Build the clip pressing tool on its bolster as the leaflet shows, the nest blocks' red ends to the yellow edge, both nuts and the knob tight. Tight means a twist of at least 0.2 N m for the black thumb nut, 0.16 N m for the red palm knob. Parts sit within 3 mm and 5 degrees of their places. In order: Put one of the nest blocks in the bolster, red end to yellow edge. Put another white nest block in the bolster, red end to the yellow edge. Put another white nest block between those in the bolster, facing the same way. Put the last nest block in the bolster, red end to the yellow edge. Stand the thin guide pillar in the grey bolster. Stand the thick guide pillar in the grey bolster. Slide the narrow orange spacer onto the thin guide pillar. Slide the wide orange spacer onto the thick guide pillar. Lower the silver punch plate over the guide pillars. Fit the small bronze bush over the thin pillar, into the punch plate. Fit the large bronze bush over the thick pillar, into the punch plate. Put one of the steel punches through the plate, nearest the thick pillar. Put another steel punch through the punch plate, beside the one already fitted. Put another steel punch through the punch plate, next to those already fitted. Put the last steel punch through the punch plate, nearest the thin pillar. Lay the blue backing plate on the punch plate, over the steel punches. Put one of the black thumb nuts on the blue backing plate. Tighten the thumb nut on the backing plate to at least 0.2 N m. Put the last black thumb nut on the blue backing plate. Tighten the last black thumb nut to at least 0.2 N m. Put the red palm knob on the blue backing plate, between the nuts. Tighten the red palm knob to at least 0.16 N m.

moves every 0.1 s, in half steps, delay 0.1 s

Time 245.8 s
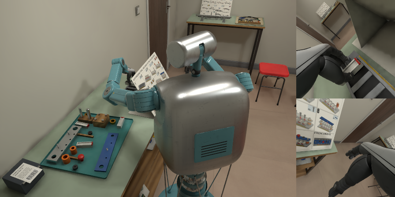C534 R567682588500600500475500597096t515488623i521606624m504606625e625681546 L464698601501600501454502411019t515470624i524435625m506437625e447664510

L500526500
hold
hold
hold
hold
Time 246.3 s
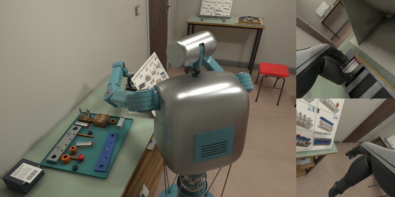C534 R567682588499600500475500597096t515488623i521606624m504606625e625681546 L465702601500600502454502411019t515470624i524435625m506437625e448667510

L497512503
L495526503
L497530503
L500522500
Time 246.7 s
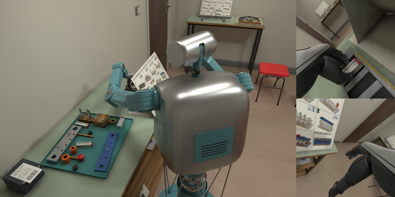C534 R567682588500600500475500597096t515488623i521606624m504606625e625681546 L464707601501600502454502411019t515470624i524435625m506437625e449668510

L503512500
hold
L500502500
L500500500
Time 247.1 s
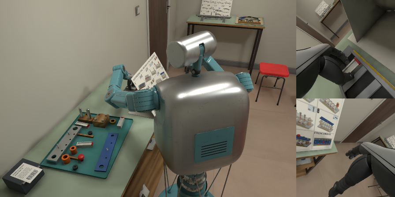C534 R567682588500600500475500597096t515488623i521606624m504606625e625681546 L464708601500600502455502411019t515470624i524435625m506437625e449668510

L500500500t501488497i499505499m500506498
Lt500496499i500502500m500502499
Lt500501500i500499500m500499500
Lt500501500i500499500m500499500
Lt500502500i500498500m500498500
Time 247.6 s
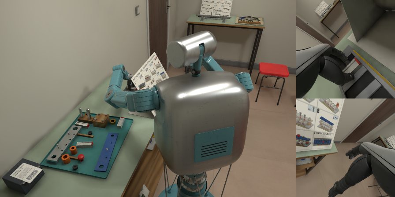C534 R567682588500600500475500597096t515488623i521606624m504606625e625681546 L464708601500600502455502411022t515472625i524434625m506436625e449669510

Lt500502500i500497500m500498500
Lt500506500i500494500m500494500
Lt500506500i500494500m500494500
Li500497500m500495500
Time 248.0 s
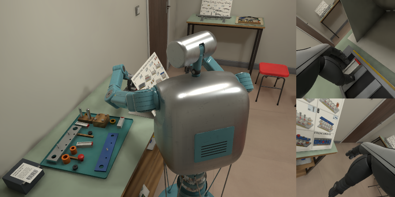C534 R567682588500600500475500597096t515488623i521606624m504606625e625681546 L464708601500600502454502411031t515476625i524429625m506431625e449669510

hold
L500496500
L497472495
L491450483500498500500
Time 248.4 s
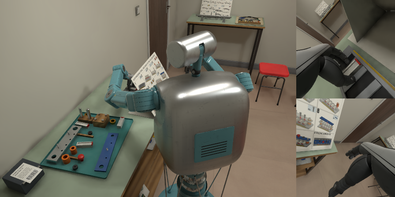C534 R567682588500600500475500597096t515488623i521606624m504606625e625681546 L464707601500600501454501411036t515479625i524427625m506428625e449668510

L474456446500494500500
L457476407498490499500
L447490383498488499500e420514389
L444494378498488499500
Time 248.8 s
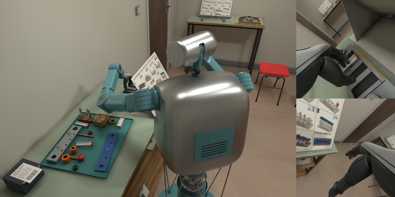C534 R567682588499600500475500597096t515488623i521606624m504606625e625681546 L457699587500600502459502409036t515479625i524427625m506428625e440669500

L447498378498486499500
L448498379498486499500
L444496378498488499500
L441496381498488499500
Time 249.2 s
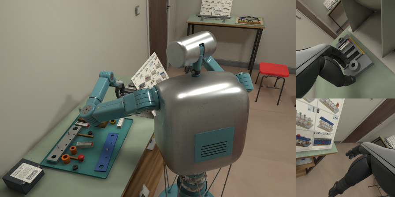C534 R567682588499600500475500597096t515488623i521606624m504606625e625681546 L446699562500600502469502405036t515479625i524427625m506428625e425668473

L448498392497488500500
L455500405497490500500
Re500500500 L462500413497492497500e490326426
L463498409498492499500e513310449
